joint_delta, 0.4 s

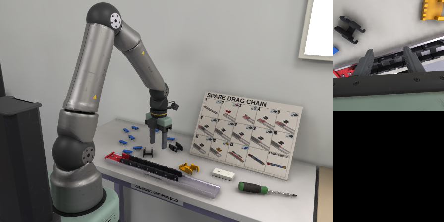R joints -1 18 -8 124 4 39 6, 444 -44 101, 0 0 -100, -28 -96 0, 56. Torso joints 531. Base. Camera -469 -567 603, 83 45 -32, 48 -88 2

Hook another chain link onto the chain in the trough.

R503513540479479506390500 B500500500
